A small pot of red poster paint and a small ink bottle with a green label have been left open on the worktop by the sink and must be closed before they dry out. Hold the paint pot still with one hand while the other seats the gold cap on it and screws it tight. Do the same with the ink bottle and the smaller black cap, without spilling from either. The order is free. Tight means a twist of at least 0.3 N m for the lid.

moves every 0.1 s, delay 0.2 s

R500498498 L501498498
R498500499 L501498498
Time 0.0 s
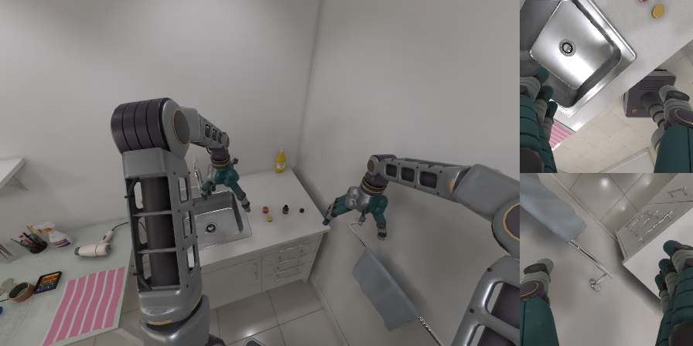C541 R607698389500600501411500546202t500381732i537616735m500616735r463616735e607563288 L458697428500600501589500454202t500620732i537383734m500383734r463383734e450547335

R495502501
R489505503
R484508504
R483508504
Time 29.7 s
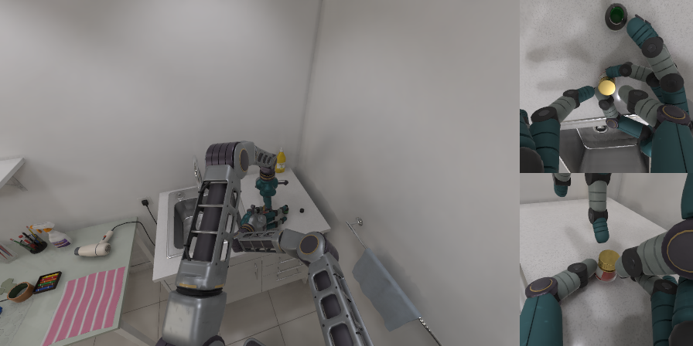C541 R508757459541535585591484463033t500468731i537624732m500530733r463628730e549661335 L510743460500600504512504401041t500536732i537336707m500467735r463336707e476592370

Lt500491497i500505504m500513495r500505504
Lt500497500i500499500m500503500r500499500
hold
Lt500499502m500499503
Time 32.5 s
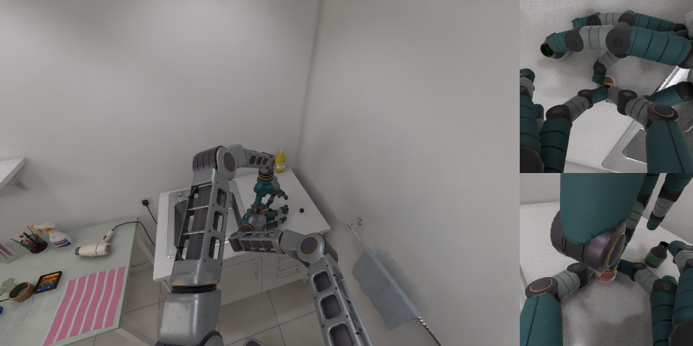C540 R508757461541535584591484462033t500467731i537624732m500528733r463629730e549663336 L510745461503600500422502438000t500516728i537362727m500494729r463359724e465600375

R500499498 L497516503502501499500i500504502m500516493r500505503
Li500506503
Li500506503
hold
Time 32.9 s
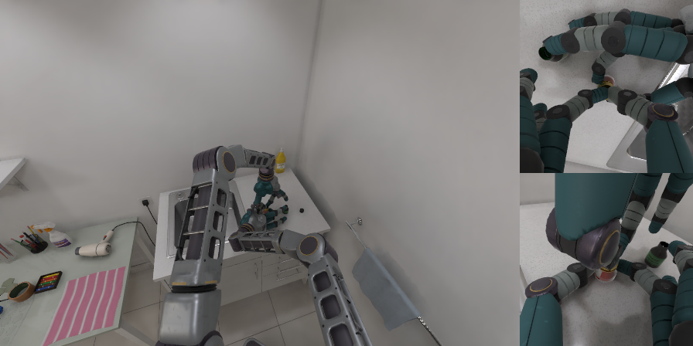C540 R508757461541535584591484462033t500467731i537624732m500528733r463629730e548663336 L510745461503600500420502439000t500516728i537366728m500494729r463365728e465600376

L497511502i500503501m500515493r500501500
L497504502i500503501
L497496502t500488496i500503501r500502500
L498489502i500503501m500515494r500503501
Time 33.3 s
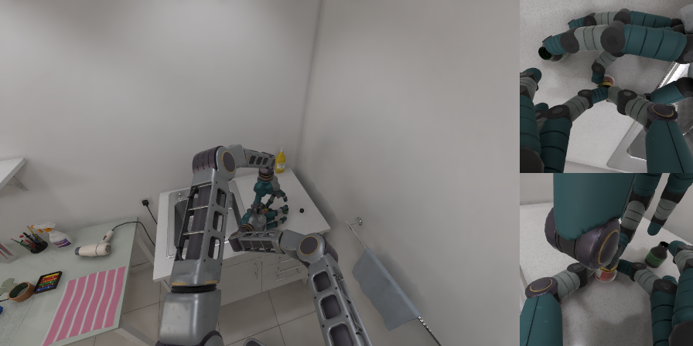C540 R508757461541535584591484462033t500467731i537624732m500528733r463629730e548663335 L510745460503600500420502440000t500516729i537372731m500494729r463367729e465600375

L500484500502494499500t500495497i500495497m500508496r500496498
L501481498501486500500t500509500i500478488m500489501r500480488
L501485497500474500500t500521502i500478487m500474504r500478486
L502489498500463500500t500522503i500473482m500471505r500479485
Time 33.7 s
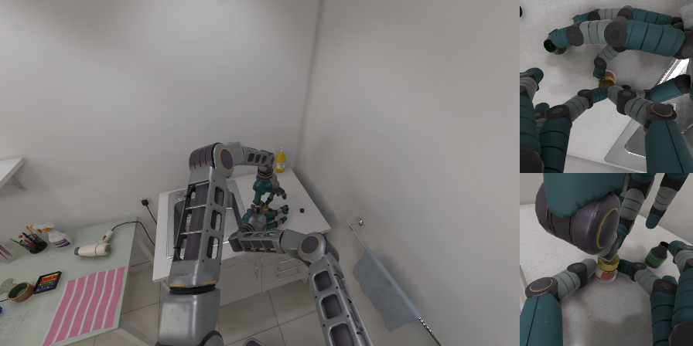C541 R509756459541535584591484462033t500467731i537624732m500528733r463629730e549662334 L509741460503600502425504435000t500516729i537372731m500493730r463366728e464596372

L501491498500458500500t500518502i500480485r500483486e515497498
L502490498500457500500t500509501r500488490e516497498
L501490498500457500500i500492493m500497500e518498498
L501490498500457500500e519499498
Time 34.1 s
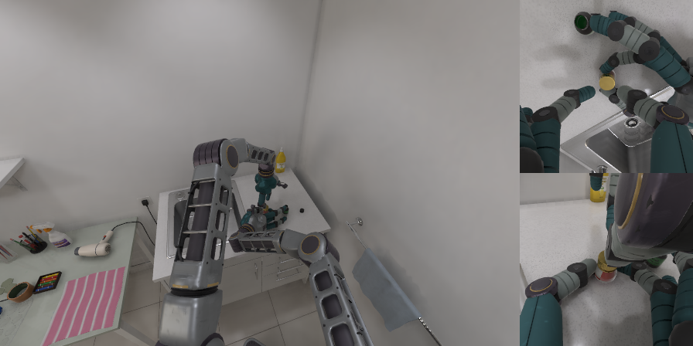C541 R508756459540535585591484463033t500467731i537624732m500528733r463628730e549661335 L509737460502600504473504404044t500537732i537341711m500465735r463341710e468590370

L501491498500458500500e518501499
L501491499500459500500
L501493498500473501500
L501497498500491501500
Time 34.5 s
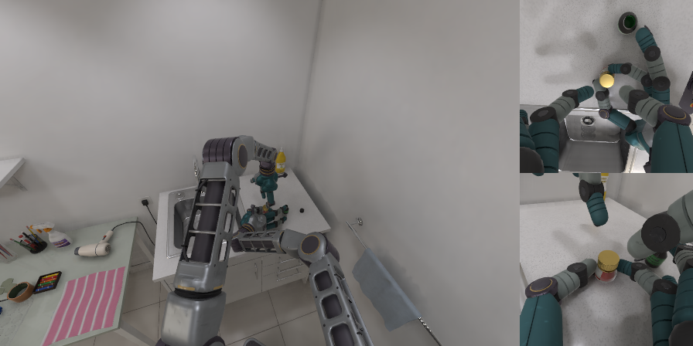C541 R508756459540535585591484463033t500467731i537624732m500528733r463628730e549662335 L509734460500600504532504405047t500539732i537336706m500463735r463336707e476587368

hold
hold
L500501500500509500500
L500505500500516500500
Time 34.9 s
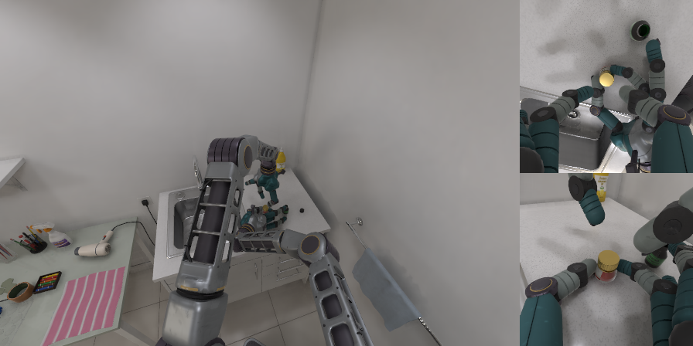C541 R508756459540535585591484463033t500467731i537624732m500528733r463628730e549662335 L510733460498600504555504416048t500539732i537336706m500463735r463336707e479586367

L500509500500522500500
L500512499500527500500
L500513499500528500500
L500513500500525499500
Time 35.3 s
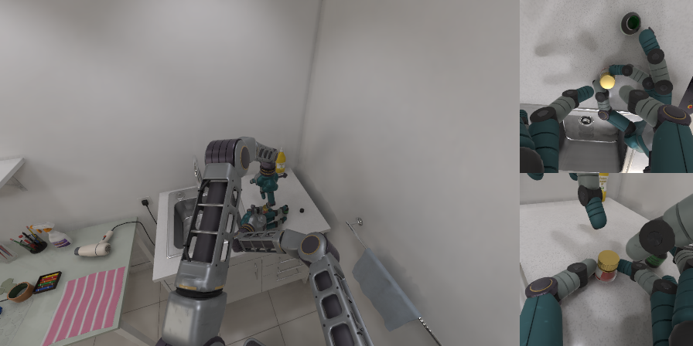C541 R508756459540535585592484463033t500467731i537624732m500528733r463628730e549662335 L510736461499600504530504405048t500539732i537336706m500463735r463336707e477588368

L500510500500515499500
L500507499501506500500
L500503498501502500500
R501499499
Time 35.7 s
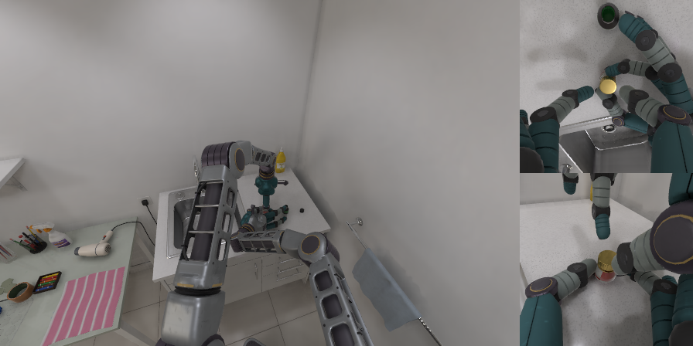C541 R508756459540535585591484463033t500467731i537624732m500528733r463628730e550661334 L510742461501600503498503400048t500539732i537336706m500463735r463336707e474593371

hold
hold
Lt500497500m500503500
L501499497t500491500m500508500
Lt500488500m500512500
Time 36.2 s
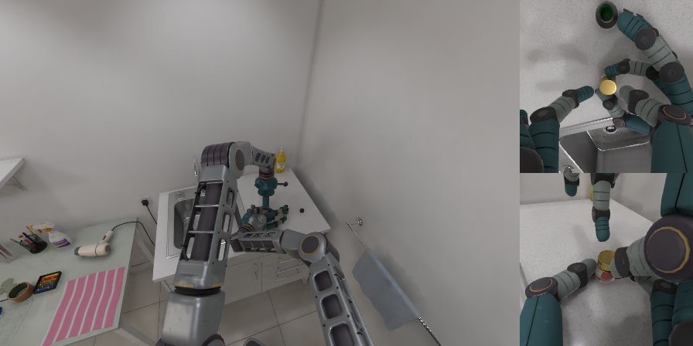C541 R508756459540535585591484463033t500467731i537624732m500528733r463628730e549662335 L509743461501600504497504400048t500539732i537336706m500463735r463336707e473593371

Lt500488500m500512500
L500501499t500499500m500501500
L500506500t500494498i500503503m500509497r500504504
L500509501t500498500i500500501m500503500r500499500
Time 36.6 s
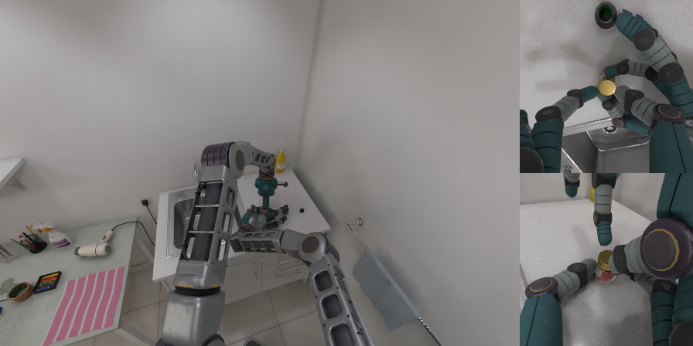C541 R508756459540535585591484463033t500467731i537624732m500528733r463628730e549662335 L510743461501600504497504400027t500529732i537336706m500474735r463336707e473593371

L500510501t500500501i500499500
L499512502t500497500i500500501m500504499r500500499
L499517503t500497499i500503503r500503502
Li500504503r500503503
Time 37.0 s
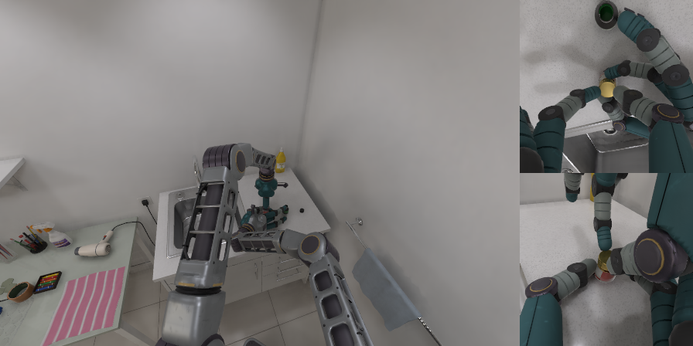C540 R508757460540535585591484463033t500467731i537624732m500528733r463628730e549662335 L510746462501600503497503400022t500528731i537336706m500478734r463336707e474596373

L498517502i500504504
Li500504503r500497498
Li500506504
L499516501502501500500i500504503
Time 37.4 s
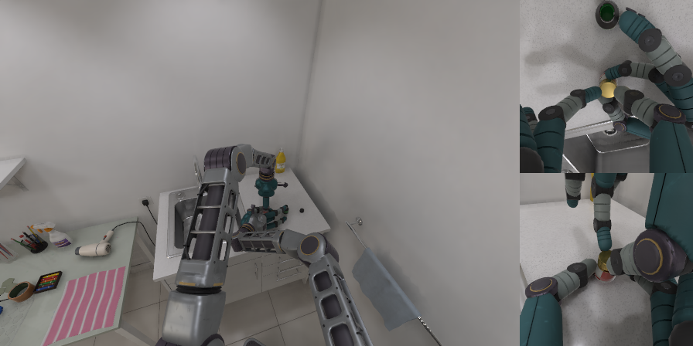C540 R509757461540535585591484463033t500467731i537624732m500528733r463628730e549662336 L510746463501600502497502400022t500529730i537340710m500479733r463343713e474598374

L499516501502511500500i500503502r500501500
L499516501502522500500
L498516500503527500500r500503502
L497516500503528500500r500503503
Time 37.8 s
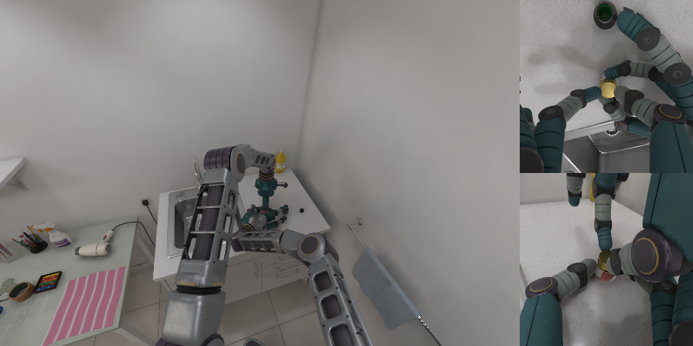C540 R508757461540535585591484463033t500467731i537624732m500528733r463628730e549662336 L510746463501600502491502400022t500529730i537345714m500479733r463342712e473599375

L497516501502528500500
R501500498501499501500t500525490m500469487 L496515501502526500500
L499511500502516500500r500501500
Lt500491498i500501501m500510497r500499499
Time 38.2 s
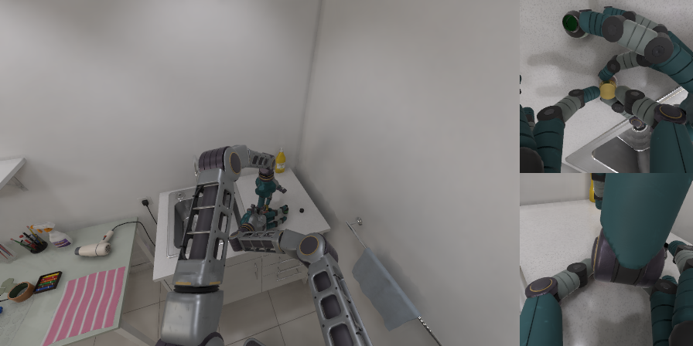C540 R508756461541535584591484462032t500467731i537624732m500528733r463628730e549662336 L510747463502600502451503413030t500533732i537346715m500474734r463345714e469600375

Lt500490498i500502502m500511497r500501500
R500500497 Li500503503m500512496r500503502
L501499500501501500500t500489497i500504503m500513496r500505503
L501499500500506500500i500504503m500514496r500504503
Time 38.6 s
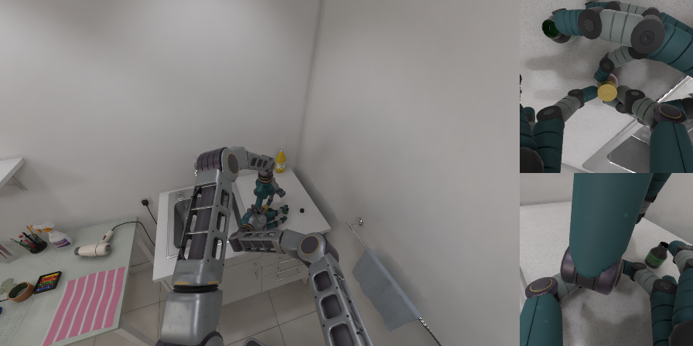C541 R509756460541534585591484462032t500467731i537624732m500528733r463628730e549662335 L509750462502600503439503421030t500532732i537347715m500474734r463345715e468601375

L501499500500512499500t500488496m500515495r500504503
L501499500501515499500t500487496i500503502m500516495
L501499499501514500500i500503502m500517494r500503502
L501499499500509500500t500486496i500503502m500518494r500503502
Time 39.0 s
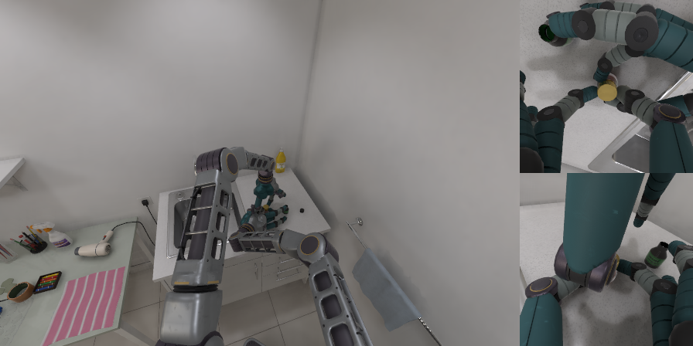C541 R509756460541534585591484462032t500467731i537624732m500528733r463627730e549662335 L509751462503600502433503426030t500532732i537351719m500474734r463351718e467602375

Lt500489497m500514496
Lt500496499i500499500m500505499r500499500
L502498498t500501500i500498499m500499500r500498499
Lt500502500m500499500
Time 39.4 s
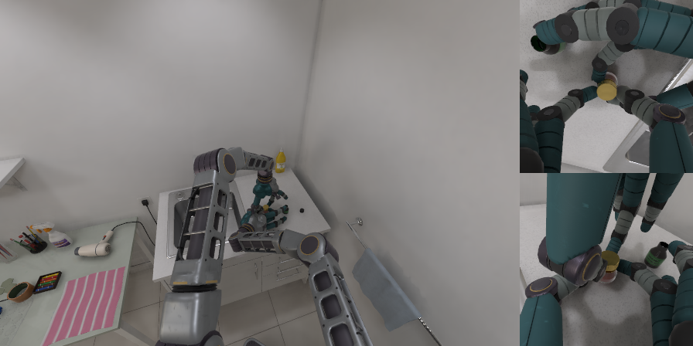C541 R509756459541534585591484462032t500467731i537624732m500528733r463627731e549662334 L509751462503600502423504436029t500532732i537354721m500474734r463354720e465603375

Lt500502500m500498500
Lt500502500m500498500
Lt500505500i500497498m500494500r500497498
R500500498 Lt500510499i500491493m500490500r500491493
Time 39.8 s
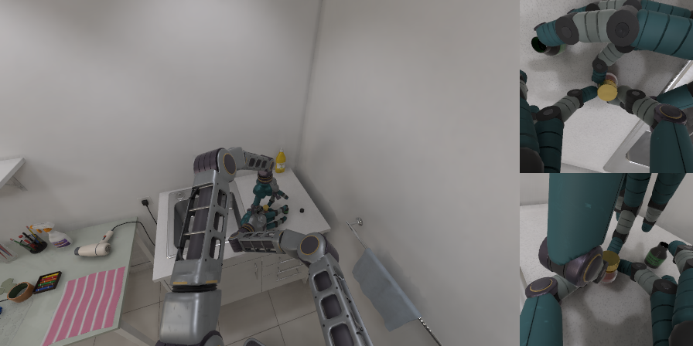C541 R509756459541534585591484462032t500468731i537624732m500528733r463627731e549662335 L509751462503600502423504436034t500534733i537352720m500472735r463352720e465603375

Lt500510499i500488490r500488490
Lt500509499i500489491r500488491
Lt500507499i500492493r500492493
Lr500495496
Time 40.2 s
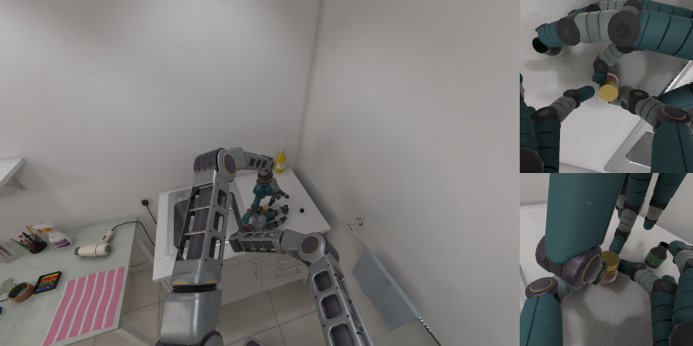C541 R508756459541534585591484463032t500468731i537624732m500528733r463627730e549662335 L510751462503600502423504436049t500541732i537345714m500463735r463345714e465603375

L499497499501499500500t500504500i500498498e497507503
L499491498501494500500t500502501e499501501
L499484498500487500500i500499499
L501483497500474500500t500499501
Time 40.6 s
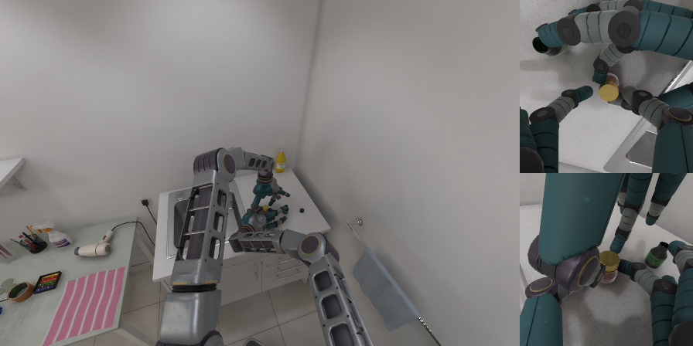C541 R508756459540534585591484463032t500468731i537624732m500528733r463627730e549662335 L509750462503600502424504436056t500546731i537337708m500461735r463336707e464603375

L501489497500462500500t500495501
L501492498499457500500t500495500
L501491498499457500500
L501491498500457500500
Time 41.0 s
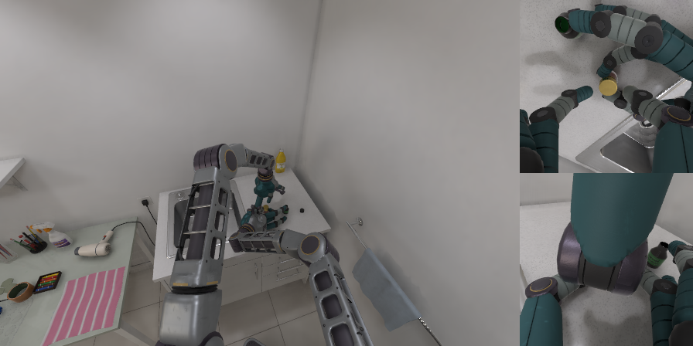C541 R509756459540534585591484463032t500468731i537624732m500528733r463627730e549662335 L509745462503600504454505411056t500546732i537336707m500461735r463336707e468596373

L501491498500460501500
L501494498500477501500
L502497498500494500500
hold
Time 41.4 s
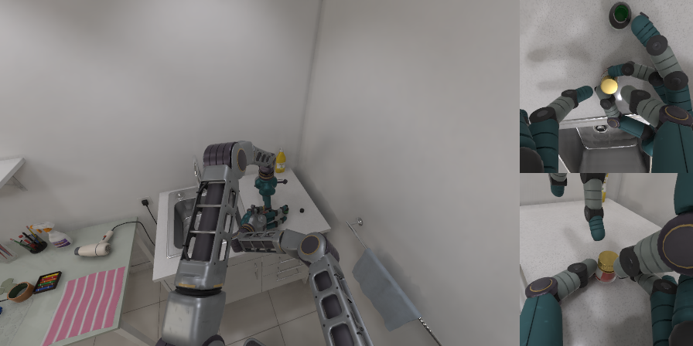C541 R509756459541534585591484463032t500468731i537624732m500528733r463627730e549662335 L509742462500600504520504402052t500542732i537336707m500461735r463336707e476593371

hold
L502500498t500497500m500504500
L503502497t500492500m500509500
Lt500488500m500512500
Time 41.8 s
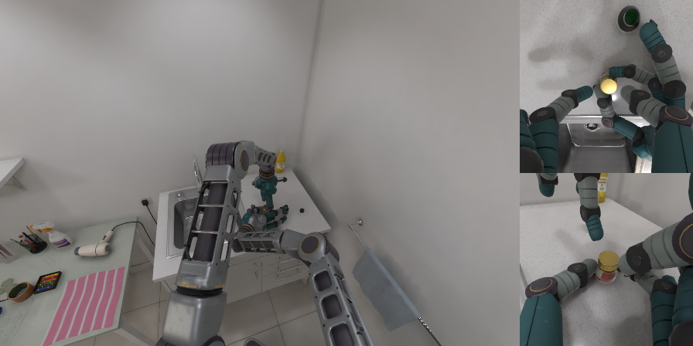C541 R509756459540534585591484463032t500468730i537624732m500528733r463627730e549662335 L509742461500600504526504403052t500542732i537336707m500461735r463336707e477592370

L501499498t500489500m500506499
L500498498t500495500m500506499
Lt500493500m500506500
Lt500495500m500504500
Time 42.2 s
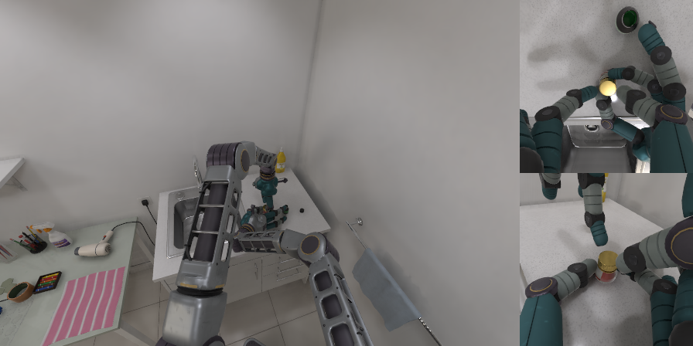C541 R508756459540534585591484463032t500468731i537624732m500528733r463627730e549662335 L510743461499600504525504403035t500534732i537336707m500471735r463336707e477593370

Lm500504500
Lt500495500m500505500
Lt500495500
Lt500498499m500503499
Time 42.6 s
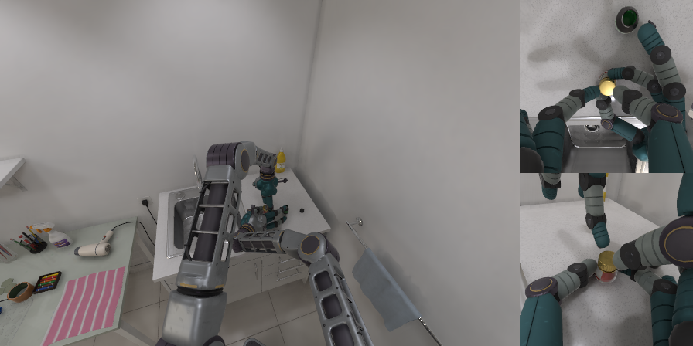C541 R508756459540534585591484463032t500468731i537624732m500528733r463627730e549662335 L510743461500600504525504403022t500526732i537336707m500476735r463336707e477593370

Lt500491497i500506505m500514495r500506505
Lt500498500i500500501m500503499r500500499
L500500499t500493498i500505505m500511496r500505504
L500505499t500502502i500497497m500494503r500496497
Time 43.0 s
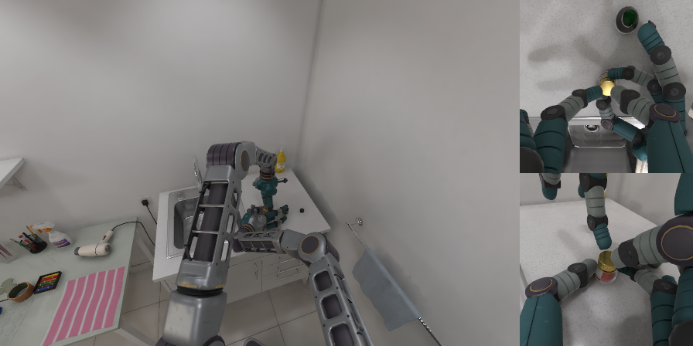C541 R508756459540534585591484463032t500468731i537624732m500528733r463627730e549662335 L510743461500600504525504403011t500522731i537337707m500482733r463337708e477593370

L500509499t500501500i500499499m500498501r500498499
L499512501t500498500i500502501m500503500r500504504
L498518502t500494498i500504504m500513495r500509508
L497523502t500490497i500507506m500519492r500511509
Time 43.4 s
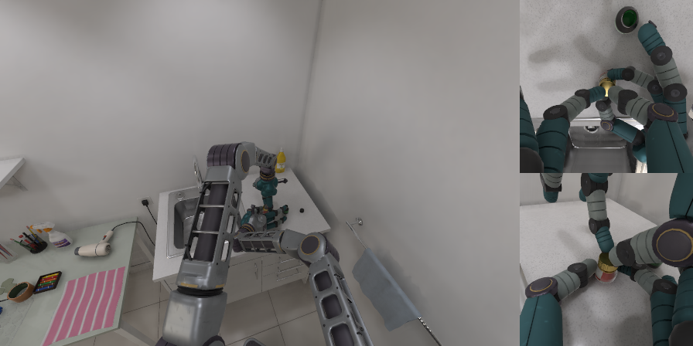C540 R508756460540534585591484463032t500468731i537624732m500528733r463627730e549662335 L510744461500600504525504403004t500517730i537341711m500485733r463336707e477594371

L497524502i500508506r500512509
L497524502t500494499i500509506m500512494r500511508
L497523501t500494500i500508505m500513495r500511507
Lt500493499i500508505m500515494r500511507
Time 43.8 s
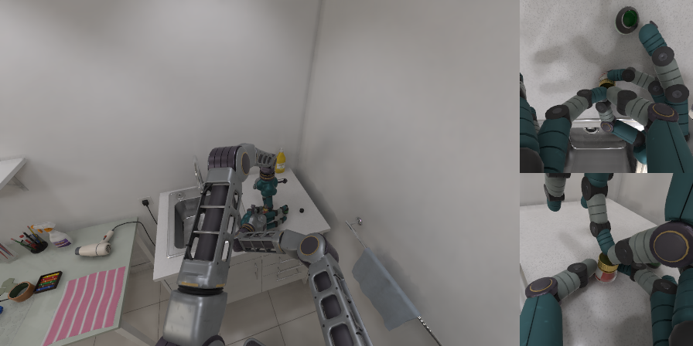C540 R508756461540534585592485463032t500468731i537624732m500528733r463627730e549663336 L510745463500600502525502403000t500514727i537349718m500492731r463348717e477597374

Lt500491498i500510506m500517492r500509506
L497523500502504501500i500510506m500518492r500509505
L497522500502510501500i500508504
L497522500502515501500t500490498i500506503m500519492r500503501
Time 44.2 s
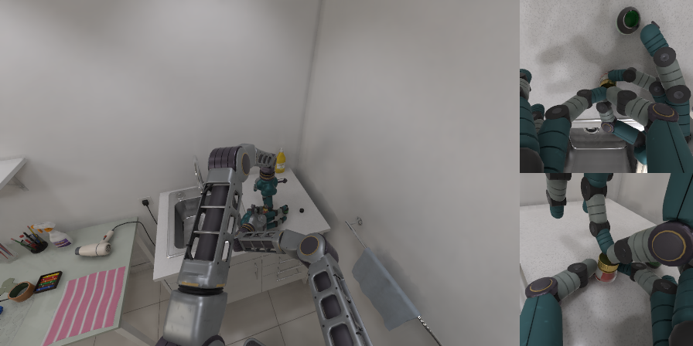C540 R508756461540534585591485463032t500468731i537624732m500528733r463627730e549663336 L510745463500600502525502403000t500513726i537359725m500492730r463361726e477598374

L497522500502517500500i500505502m500519491r500504502
L496522500502517500500i500506502r500505502
L495523499502517500500i500505502e491513506
L495523499502513501500i500505502r500504501e492514506
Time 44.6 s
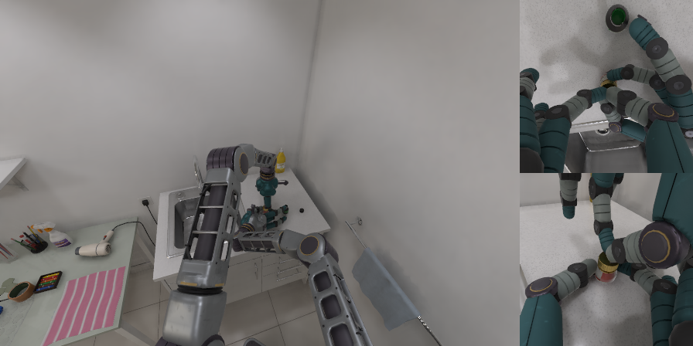C540 R508756461540534585591485463031t500468731i537624732m500528733r463628730e549663336 L510745464501600503505503400000t500513726i537369729m500492730r463367729e475598375

Lr500504501e496513505
L495523499501502500500
Lr500502501
hold
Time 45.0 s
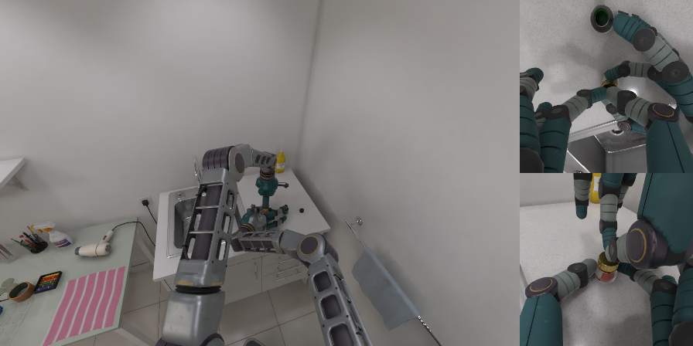C540 R508756461540534585591485462031t500468731i537624732m500528733r463628730e549663336 L511745464501600503488503401000t500513726i537375732m500491730r463374731e472599375

L495518498t500490498
L495510496m500520491
L496502495t500493499i500497498m500516493r500496498
L497493494t500505502i500481490m500501498r500481490
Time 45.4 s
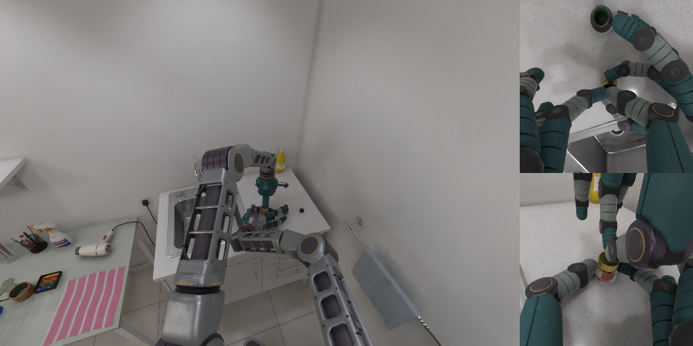C540 R508756461540534585591485462031t500468731i537624732m500528733r463628730e549662336 L511745464501600503488503401000t500513726i537375732m500491730r463376732e472599375

Rt500522492m500467486 L499490494501494500500t500518504i500469482m500484502r500472484
L502491496501484500500t500521504i500472483m500478503r500468479
L502496498500478501500i500479485m500480504r500477483
L501500499500476500500i500487490r500486489
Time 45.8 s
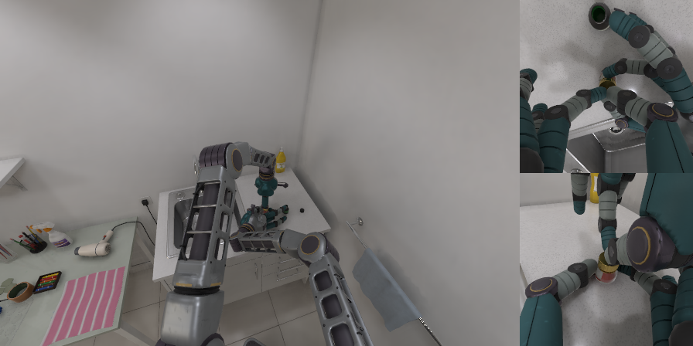C541 R509756459541534585591485462031t500469730i537624732m500528733r463628730e549662334 L510743461501600504491504400000t500517728i537359724m500489730r463360724e472594371

L500501500500481500500m500496501
hold
L501498498
Li500498498
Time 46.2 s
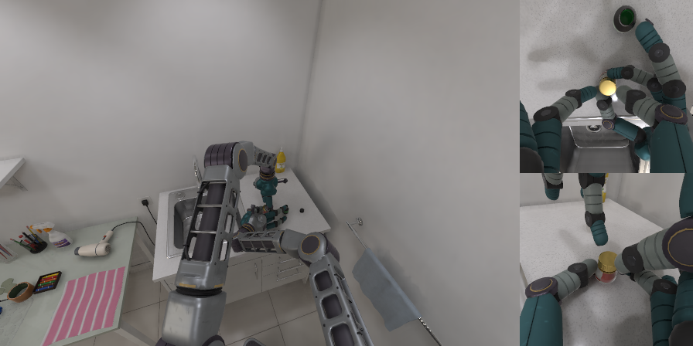C541 R508756459540534585592485463031t500469730i537624732m500528733r463627731e549662335 L510743461500600504525504403036t500534731i537337707m500469734r463336707e476593371

hold
Lt500496500i500498498m500505500
L499499498
L499499497t500490500m500510500
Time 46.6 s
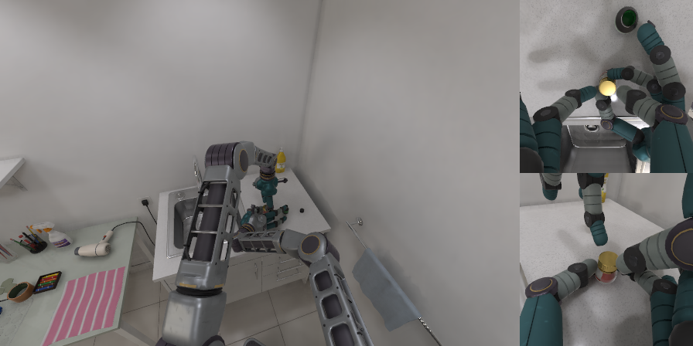C541 R508756459540534585592485463031t500469730i537624732m500528733r463627731e550662335 L510743461500600504525504403037t500534732i537338709m500469734r463336706e476593371

Lt500498500i500498498m500504499r500501501
Lt500490497i500501501m500515495r500504504
Lt500497500i500497497m500503500r500501500
Lt500496499i500497497m500505499r500501500
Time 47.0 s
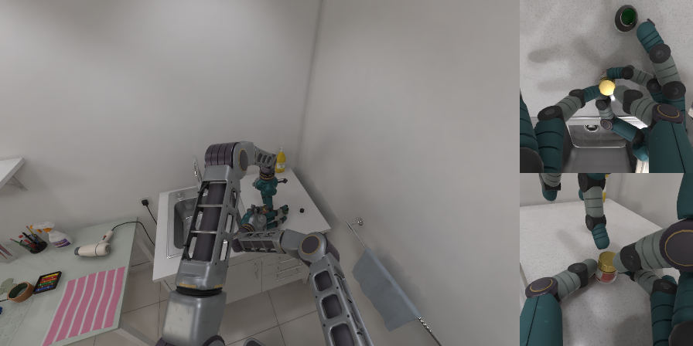C541 R508756459540534585592485463031t500469730i537624732m500528733r463627731e550662335 L510743460500600504525504403023t500527732i537339710m500476734r463336707e476593371

Lt500489496i500501501m500515494r500504503
Lt500499501i500496496m500498501r500497498
Lt500496499i500498498m500506498r500502502
L500500499t500505503i500495495m500489505r500497497
